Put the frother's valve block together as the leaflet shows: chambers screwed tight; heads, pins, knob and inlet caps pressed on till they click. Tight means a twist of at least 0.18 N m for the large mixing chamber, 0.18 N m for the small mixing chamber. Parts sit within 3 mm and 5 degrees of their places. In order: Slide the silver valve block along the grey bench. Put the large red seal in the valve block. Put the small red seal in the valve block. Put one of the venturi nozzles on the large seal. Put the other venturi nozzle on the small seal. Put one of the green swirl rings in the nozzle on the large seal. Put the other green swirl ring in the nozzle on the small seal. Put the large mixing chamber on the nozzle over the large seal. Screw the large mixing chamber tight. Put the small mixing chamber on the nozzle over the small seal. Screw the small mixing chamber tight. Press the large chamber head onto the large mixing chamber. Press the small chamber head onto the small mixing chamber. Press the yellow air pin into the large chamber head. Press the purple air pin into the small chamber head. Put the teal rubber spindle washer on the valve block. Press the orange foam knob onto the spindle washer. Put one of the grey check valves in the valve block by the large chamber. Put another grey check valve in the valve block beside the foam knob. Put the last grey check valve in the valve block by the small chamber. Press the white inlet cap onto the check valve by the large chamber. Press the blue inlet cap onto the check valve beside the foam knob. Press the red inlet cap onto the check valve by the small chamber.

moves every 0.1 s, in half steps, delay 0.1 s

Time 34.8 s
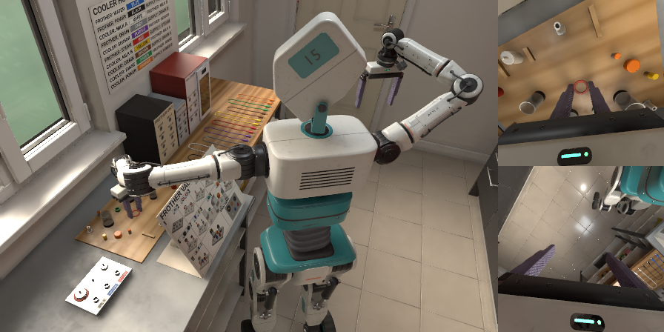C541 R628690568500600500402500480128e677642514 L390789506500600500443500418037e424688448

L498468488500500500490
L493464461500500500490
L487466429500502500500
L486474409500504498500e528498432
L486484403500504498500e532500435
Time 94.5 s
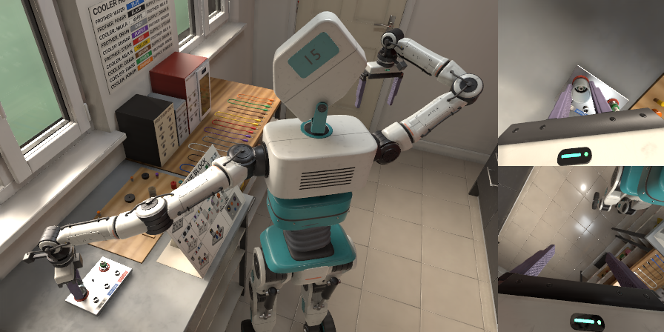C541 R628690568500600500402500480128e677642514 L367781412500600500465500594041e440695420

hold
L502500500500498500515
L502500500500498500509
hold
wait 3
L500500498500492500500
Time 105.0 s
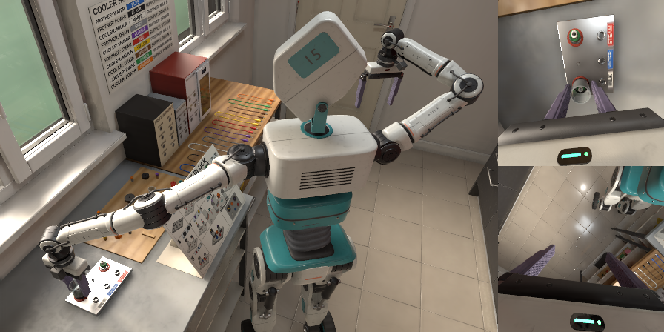C541 R628690568500600500402500480128e677642514 L368781412500600500597500476050e439691421

L498500500500396500500
L500500500500394500500
L500500498500394500500
L500500498500396500500
L500500500500396500500
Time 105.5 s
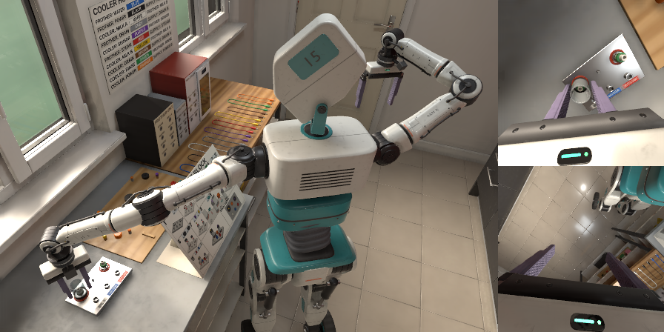C541 R628690568500600500402500480128e677643514 L368781412500600500572499570050e438689422

L500500500498418500500
L500500500498462500500
L500500500500492500500
hold
L500500500500500500460
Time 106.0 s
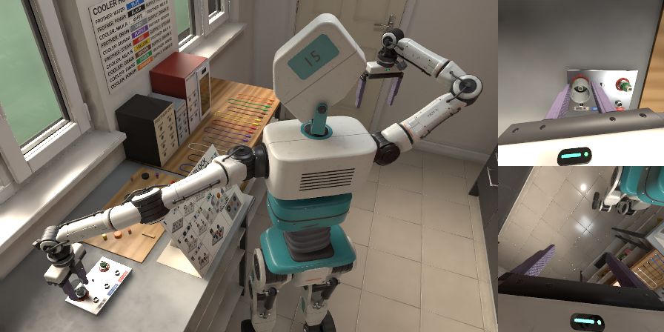C541 R628690568500600500402500480128e677643514 L368781412500600500522500598050e437688423

L500500500500500500460
L500500500500502500460
L500500500500502500460
hold
hold
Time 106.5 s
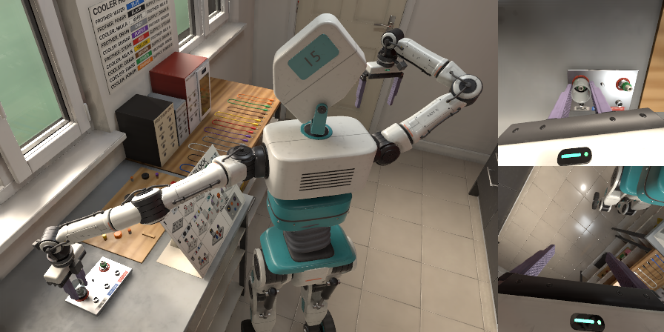C541 R628690568500600500402500480128e677643514 L368781412500600500523500597041e437688423

L500500500500524500500
L500500500500566500500e500496502
L500500502500596500500
L500500502500604500500
L500500502500606500500
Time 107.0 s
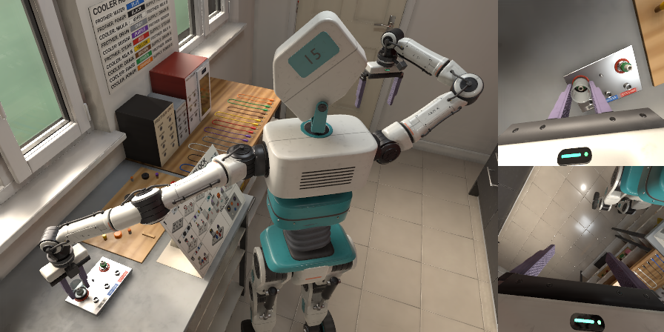C541 R628690568500600500402500480128e677642514 L368781412500600500570500572041e438688423

L500500502502606500500
L500500502502604500500
L501500504500604500500
L502500504502606500500
L502500504502606500500
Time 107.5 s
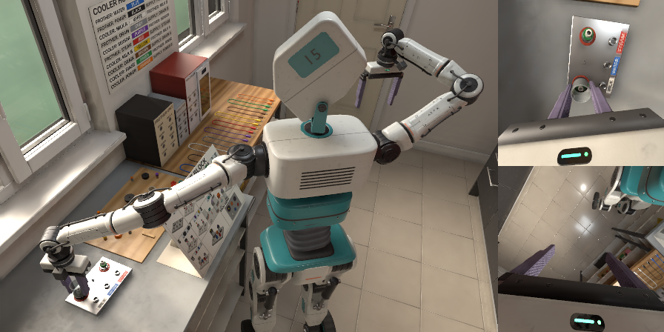C541 R628690568500600500402500480128e677642514 L367781412500600500598500479041e439690421

L502500504500606500500
L502500504502606500500
L504500503502604498500e500500502
L504500503500604500500
L504500503500606500500
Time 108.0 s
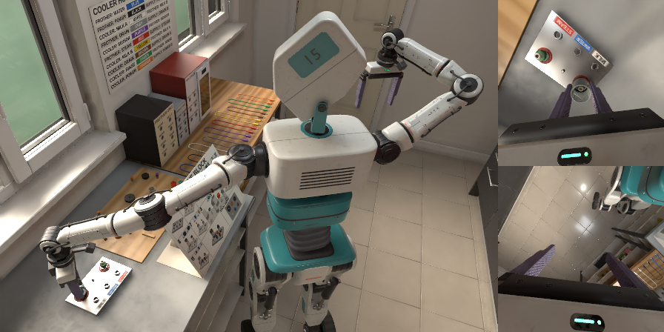C541 R628690568500600500402500480128e677642514 L367781412499600500533500406041e439692421

L504500503500606498500
L504500501500604498500
L506500501500604498500
L506500501500606500500
L506500501500606500500
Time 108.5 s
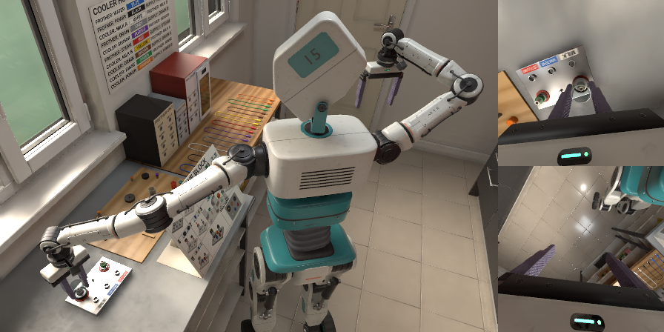C541 R628690568500600500402500480128e677642514 L367781412499600500437500422041e440694420

L504500499500606500500
L504500499500606500500
L504500499500604500500e502498498
L504500499500604500500
L504500499500606500500
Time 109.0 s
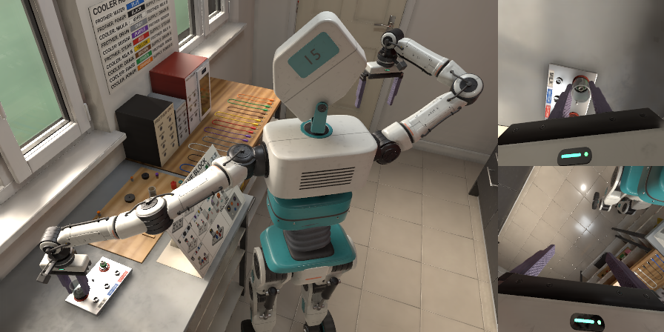C541 R628690568500600500402500480128e677642514 L368781412500600500401500513041e440695420

L502500498500606500500
L502500498500604500500
L502500498500604500500
L502500500500580500500
L502500500500538500500
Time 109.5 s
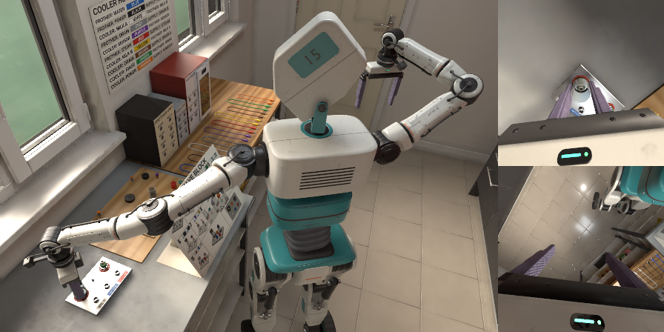C541 R628690568500600500402500480128e677642514 L368782412500600500457500590041e440696420

hold
hold
L502500500500500500515
L502500500500498500509
L502500500500498500500
hold
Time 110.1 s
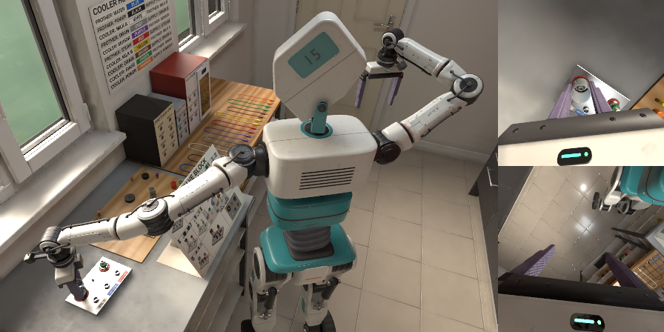C541 R628690568500600500402500480128e677642514 L368782412500600500465500594049e440696420

L500500498500492500500
L498500498500454500500
L500500500500414500500e498490500
L500500500500396500500
L500498500500392500500
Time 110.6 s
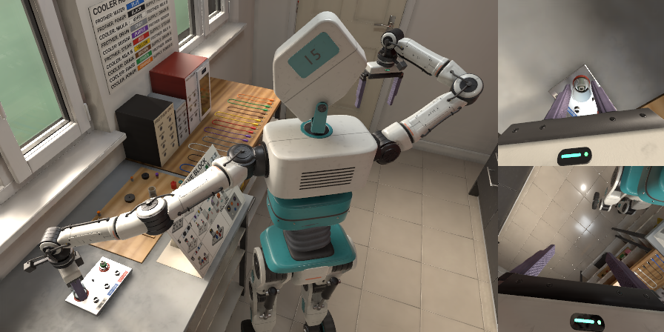C541 R628690568500600500402500480128e677642514 L368782412500600500428500569050e440696420

L500500502500392500500
L502500500498394500500
L502500500500394500500
L500500500500394500500
L500500500500394500500e494492503
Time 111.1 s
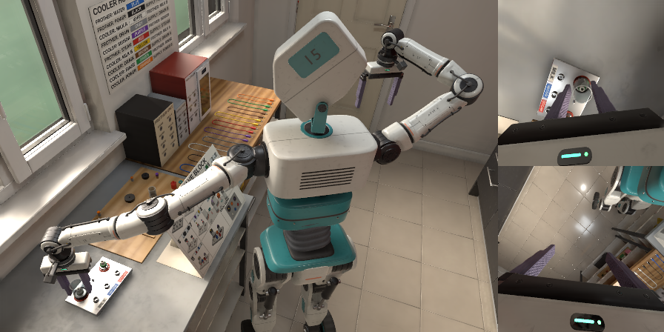C541 R628690568500600500402500480128e677642514 L368781412500600500404500474050e441695420

L500500502500394500500
L500500502500394500500
L500500500500392500500
L500500500500392500500
L500500502502394500500
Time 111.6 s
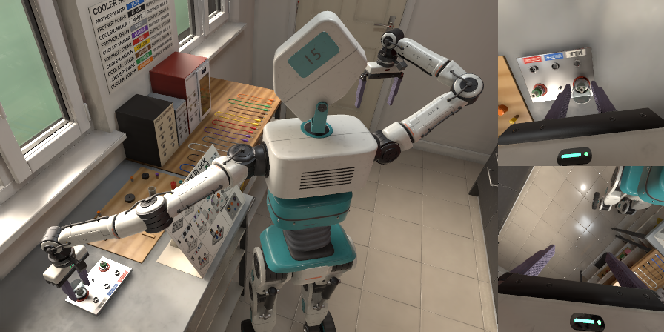C541 R628690568500600500402500480128e677642514 L368781412500600500473500404050e440693420

L500500502502394500500
L500500500500394500500e496490502
L500500500500394500500
L498498500500394500500
L500500500500394500500
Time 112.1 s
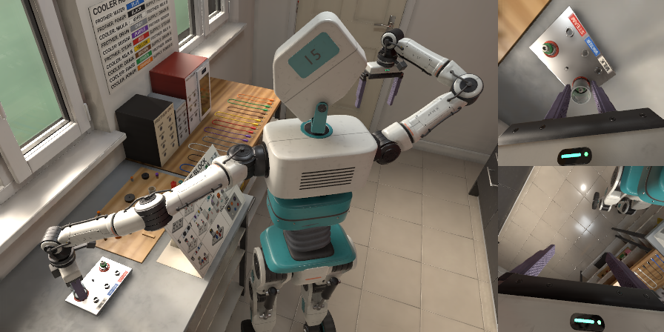C541 R628690568500600500402500480128e677642514 L368781412500600500569500427050e440692420

L500500500500400500500
L500500500500438500500
hold
hold
L500500500500500500460
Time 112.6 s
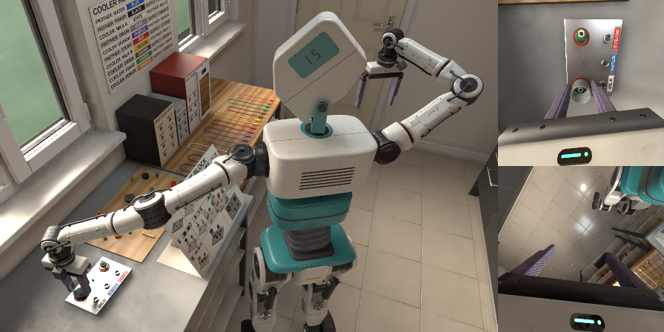C541 R628690568500600500402500480128e677642514 L368781412500600500597500477050e439691421

L500500500500500500460
L500500500500500500460
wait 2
L500500500502500500460
L502500500500500500490
L502500500500500500490
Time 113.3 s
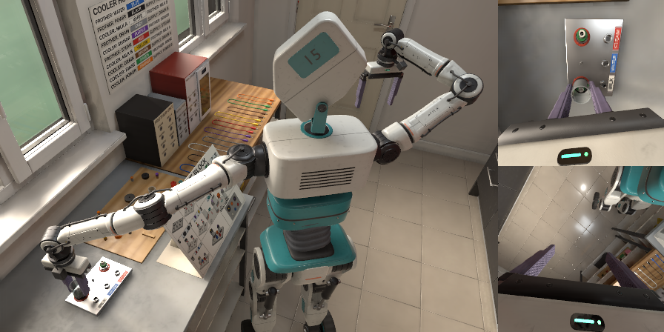C541 R628690568500600500402500480128e677642514 L368781412500600500597500477041e439691421

L502500498500508500490
L502500500500544500500
L502500500500580500500
L502500500500596500500e496498501
L502500500500600500500
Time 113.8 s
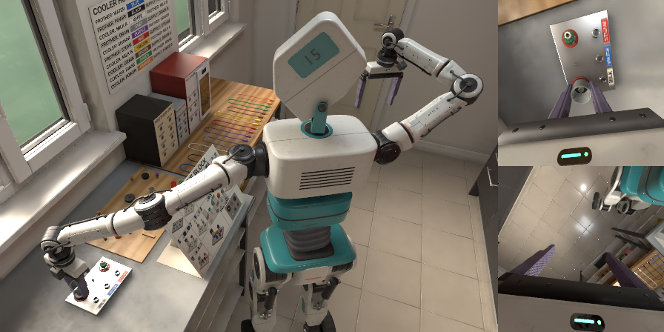C541 R628690568500600500402500480128e677642514 L368781412500600500585500447041e439692420

L502500500500600500500
L502500500500598500500
L500500500500598500500
L500500502500600500500
L500500502500600500500
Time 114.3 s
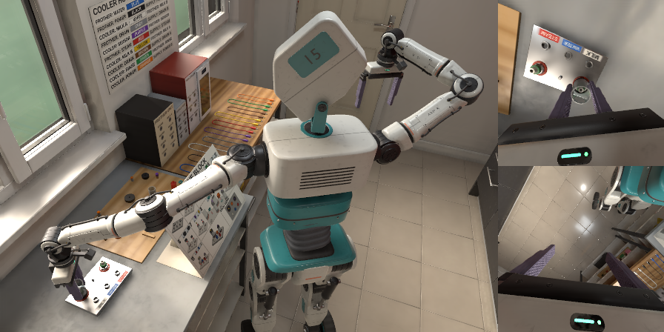C541 R628690568500600500402500480128e677642514 L368782412500600500506500400041e440693420

L500500502500600500500
L502500502500600500500
L502500504500600500500
L502500504500598500500
L502500504500598500500
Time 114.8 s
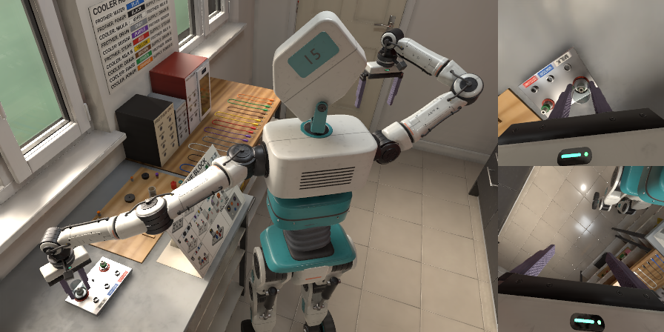C541 R628690568500600500402500480128e677642514 L368782412500600500421500438041e440694420

L502500504500600500500e498496500
L502500504500600500500
L504500503500590500500
L504500503500578500500
L504500503500560500500
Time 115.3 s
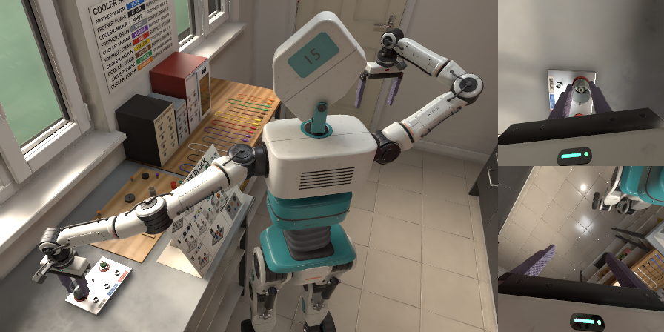C541 R628690568500600500402500480128e677642514 L367782411500600500403500526041e440695420

L504500503500542500500
L504500503500538500500
L506500503500536500500
L504500501500524500500
hold
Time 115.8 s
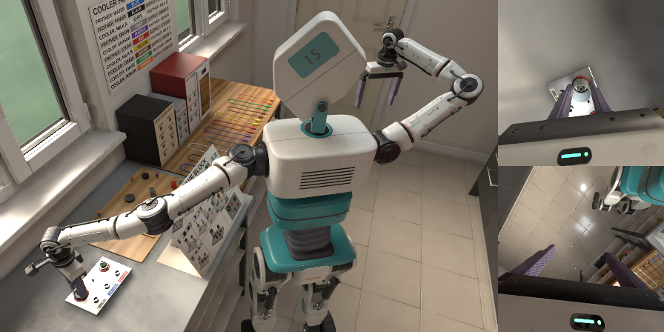C541 R628690568500600500402500480128e677642514 L368782412500600500422500562041e440695420

hold
hold
L502498500500502500514
L502498498500502500511
hold
hold
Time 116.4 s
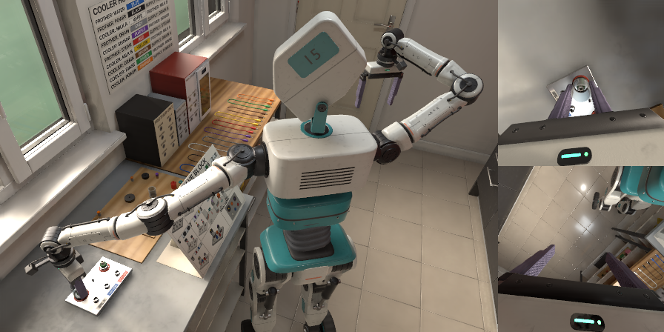C541 R628690568500600500402500480128e677642514 L368782412500600500424500565041e440695420

L500494500
L500482502
L500462500
L500434500500498500500
L501416506500494500500
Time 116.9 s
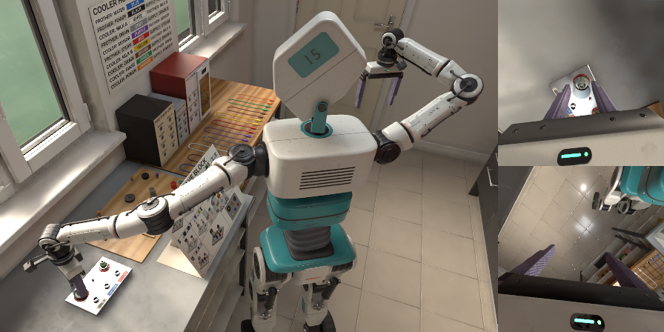C541 R628690568500600500402500480128e677642514 L368777412500600500424500565052e441693419

L507416523500482500500
L514428545502470500503
L521454566502464498500e513462490
L527478583500464498497
L528494591500464500500
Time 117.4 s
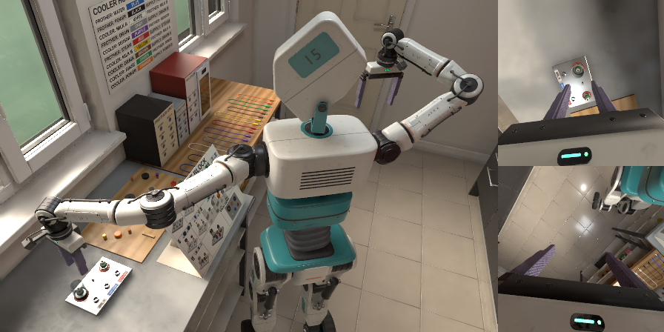C541 R628690568500600500402500480128e677642514 L371757421500600500413500549052e445681414

L528502591502464500496
L528506589502466498500
L528506589502466498500
L528506591502464500500
L528506591502464500500
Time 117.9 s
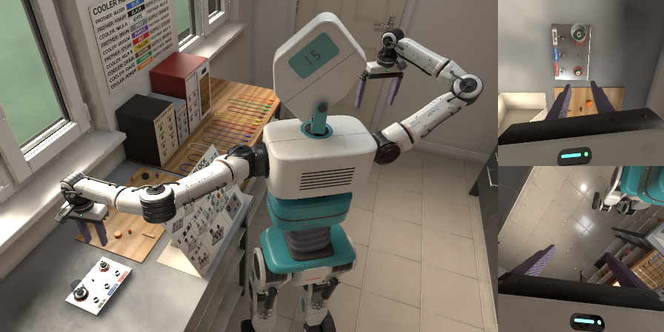C541 R628690568500600500402500480128e677642514 L378757446500600500401500517048e445677415

L528506589500464500500
L528506589500464500497
L530506589502466498507
L528506589502466498500
L528506589502464500500e470510536
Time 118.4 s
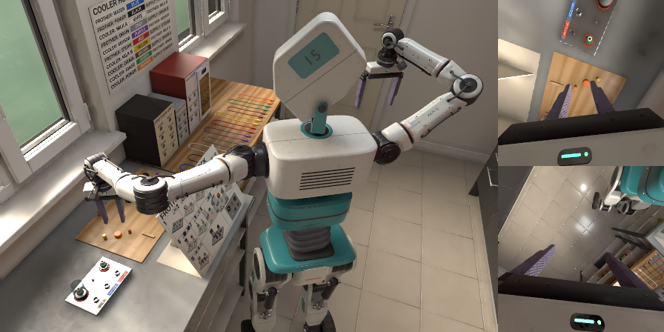C541 R628690568500600500402500480128e677642514 L386759472500600500401500483045e440675421

L528506589500464500500e471514538
L528506589500464500500e468514546
L528506589500466500500
L528506589502466500503
L528506589502464500500
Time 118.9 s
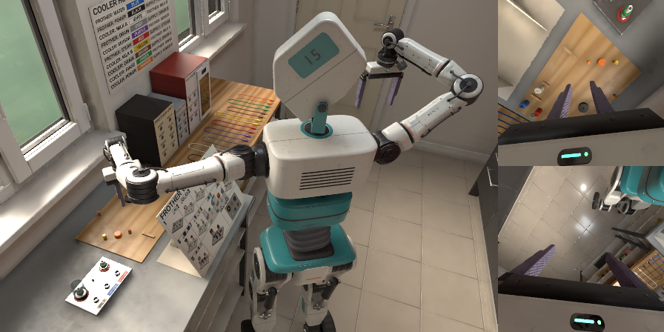C541 R628690568500600500402500480128e677642514 L394761497500600499413500451045e431679433

L528504589500464500496
L528506589500464500500
L527516587502464500500
L524528580502466500500
L515542555500466500500
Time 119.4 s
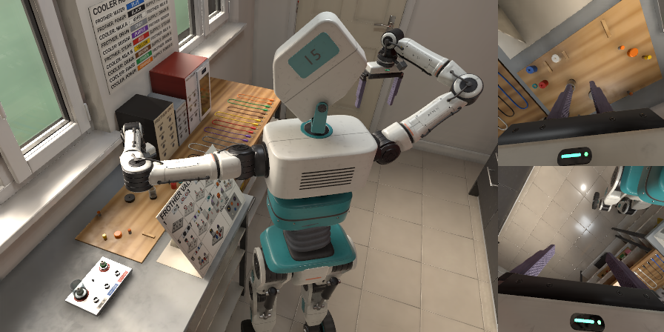C541 R628690568500600500402500480128e677642514 L401763522500600500435500424044e424684451

L508550529500470502500
L503542510502482502500
L500528502
L500514500
hold
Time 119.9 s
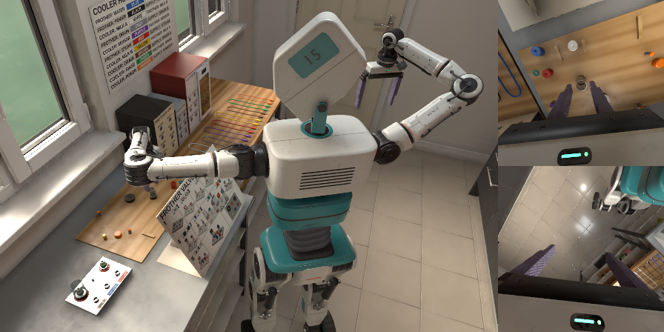C541 R628690568500600500402500480128e677642514 L404774530500600500453500412044e422688459

hold
L500498498
hold
hold
hold
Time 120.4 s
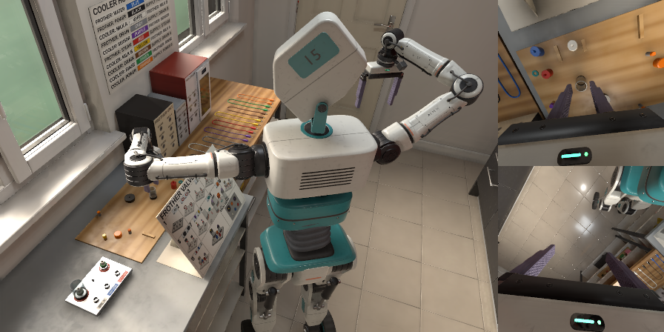C541 R628690568500600500402500480128e677642514 L404774530500600500452500412044e422688459

L498528500
L498552502
L498552502
L498536500500500500500
L500520498
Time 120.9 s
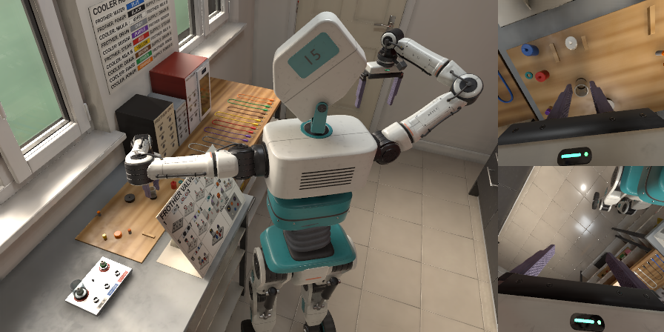C541 R628690568500600500402500480128e677642514 L403784530500600500452500412044e422689462

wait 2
L500500500500500500460
L500500500500500500460
L500500500500500500460
hold
L500500500500500500469
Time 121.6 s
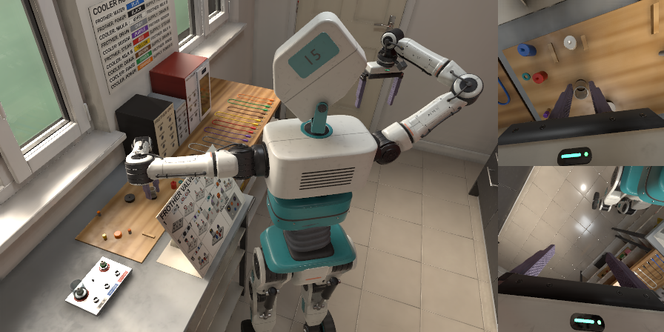C541 R628690568500600500402500480128e677642514 L403785530500600500452500412031e422690462

hold
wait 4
L500484498500496500500
L496466488500492500500
L489464461500480498500
L481470434500468498500
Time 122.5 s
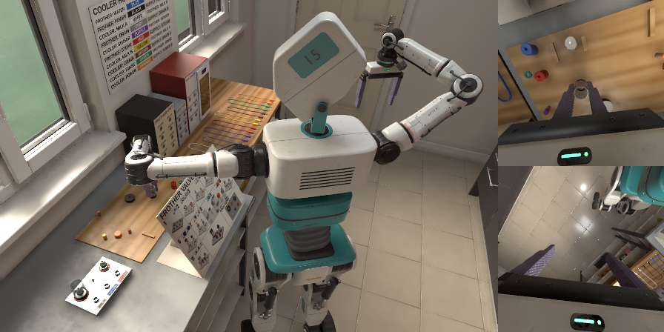C541 R628690568500600500402500480128e677642514 L403782529500600500455500411031e422689460

L478478420500466500500
L477484414498464500500e516476437
L477488412498464498500
L475490414500464498500
L477490412500464500500
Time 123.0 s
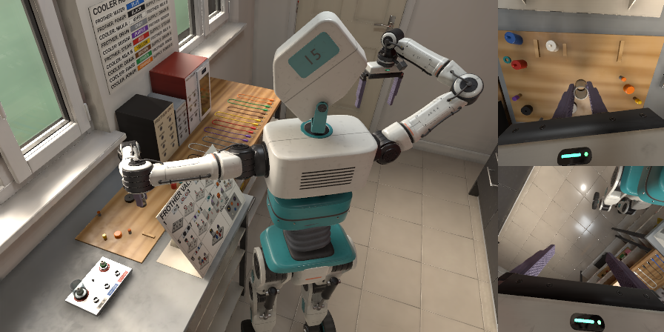C541 R628690568500600500402500480128e677642514 L397776507500600500486500401031e426681443

L477488414498464500500
L475488414498466500500
L475490414500466500500
L475490413500464500500
L475488413498464500500e527490462
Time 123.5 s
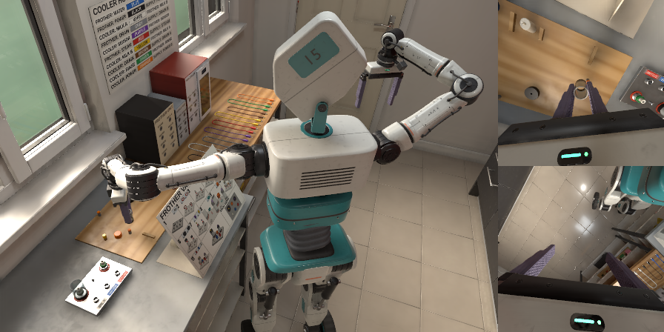C541 R628690568500600500402500480128e677642514 L390773483500600500521500402031e434674430

L477488414498464500500
L477490414500464500500
L475490414500464500500
L475488414498464500500
L475490414498464500500
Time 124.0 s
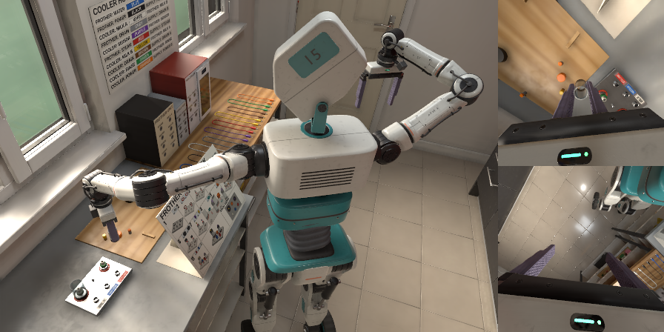C541 R628690568500600500402500480128e677642514 L384770459501600500554500416031e441671421

L477496418500466502500
L484514438500468502500
L489532459498470500500
L494534483498482500500
L498524496
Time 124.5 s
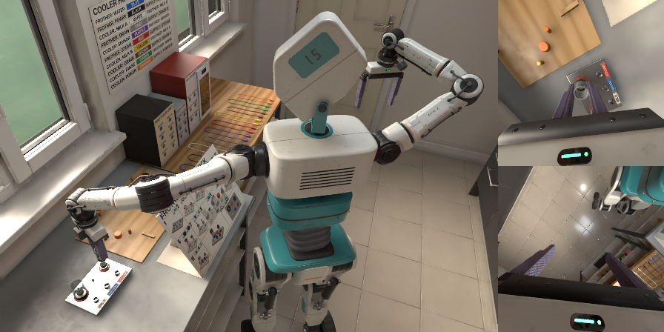C541 R628690568500600500402500480128e677642514 L379772440500600500578500437031e443672418

L500512500
L500504500500500500500
hold
hold
hold
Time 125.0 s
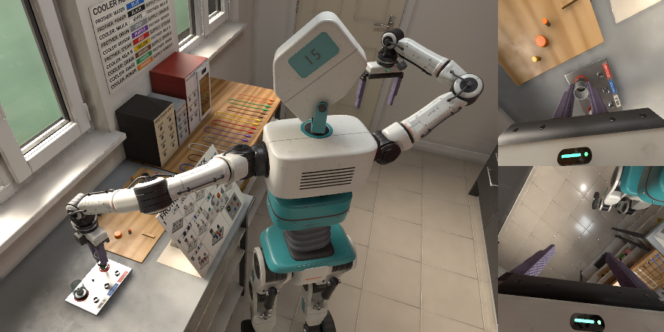C541 R628690568500600500402500480128e677642514 L378775439500600499580499439031e442674419

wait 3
L502502500
L502506500
L500508500
L500510502
L500512500
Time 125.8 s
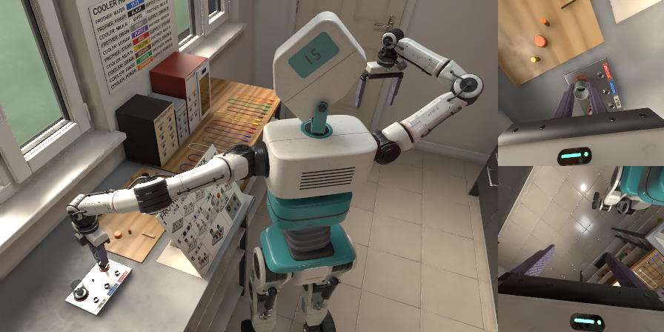C541 R628690568500600500402500480128e677642514 L379777439500600499579499439031e442674419

L500512500
L500510500
L500510500
L500512500
L500512500
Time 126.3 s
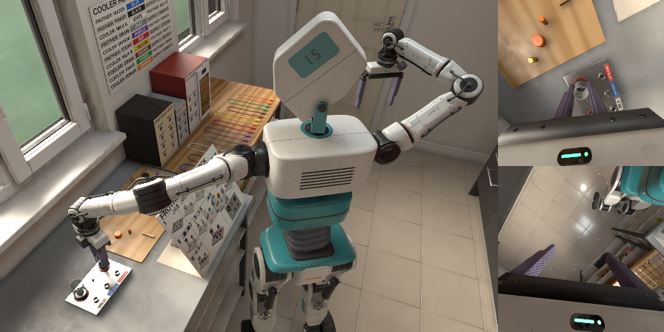C541 R628690568500600500402500480128e677642514 L379780439500600499579499439031e441675420

hold
L500500500
hold
hold
hold
hold
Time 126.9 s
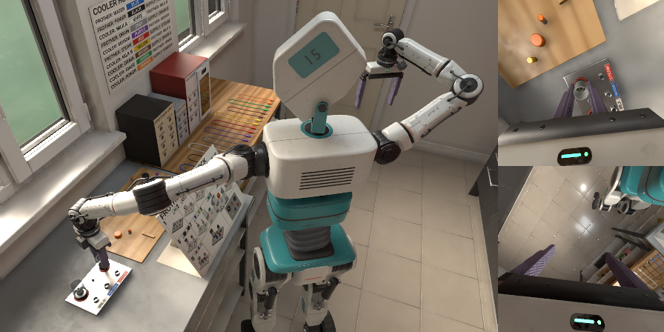C541 R628690568500600500402500480128e677642514 L379781439500600500579500439031e441676420

hold
L500500500500546498500
L502502500500592498500
L502502500500606498500
L502502502500606498500
L502502502500606498500
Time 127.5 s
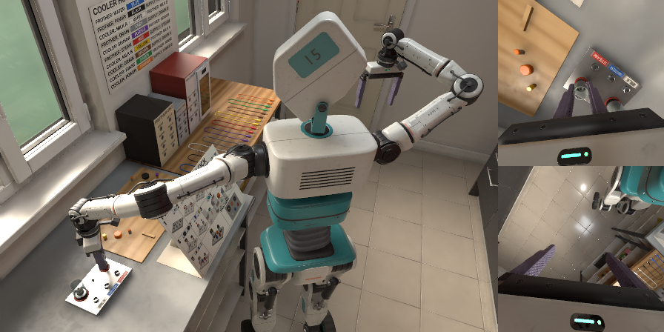C541 R628690568500600500402500480128e677642514 L379781439500600500526500403031e442678418

L502502502500608498500
L502502500500608498500
L502502500500608498500
L502502500500606498500
L502502500500606498500
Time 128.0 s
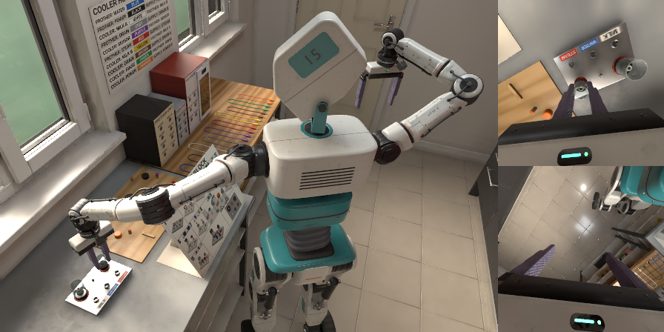C541 R628690568500600500402500480128e677642514 L379781439500600500430500429031e443681417

L502502500500608498500
L502502500500608498500
L502502500500608498500
L502502500500608498500
L502502500498606498500
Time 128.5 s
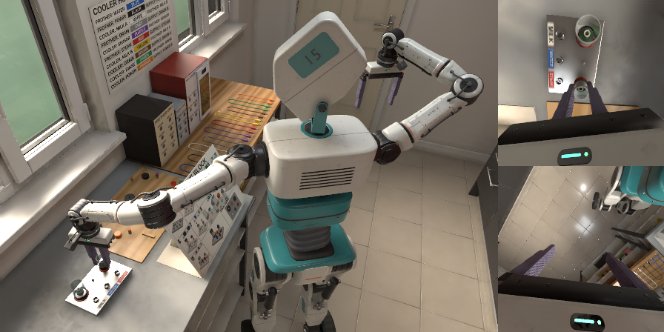C541 R628690568500600500402500480128e677642514 L378781439500600500403500524031e444684416

L502502500498606498500
L502502500500608498500
L502502500500608498500
L502502500500606498500
L502502500500600498500
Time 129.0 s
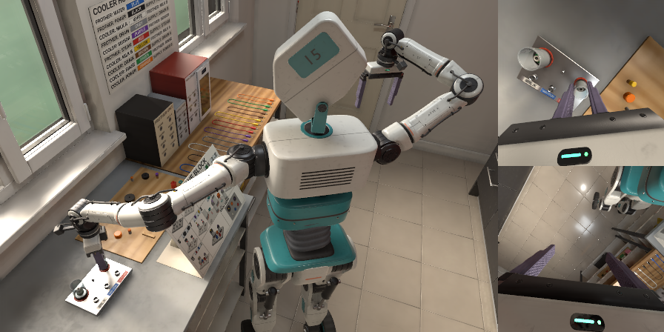C541 R628690568500600500402500480128e677642514 L378781439500600500471500596031e444686415

L502502500500562498500
hold
hold
hold
L502500500500500500515
L502500500500500500509
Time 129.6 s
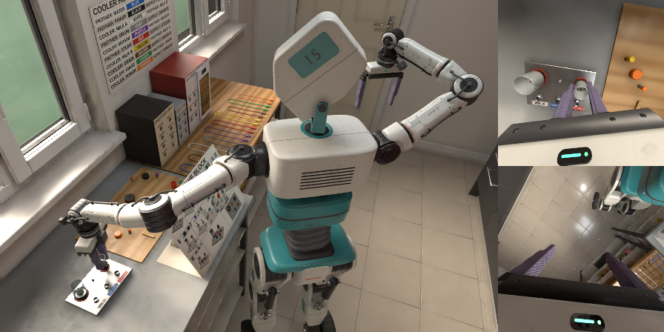C541 R628690568500600500402500480128e677642514 L378781439500600500508500600031e444687415

hold
hold
hold
hold
hold
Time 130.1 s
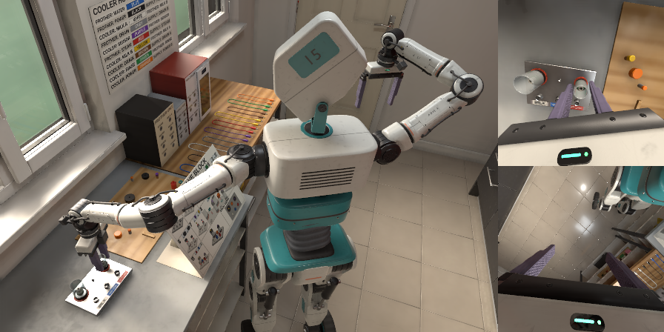C541 R628690568500600500402500480128e677642514 L379781439500600500508500600040e445687415

hold
L500500500500476500500
L500502500500432500500e498500500
L500502500498404500500
L500500500498396500500
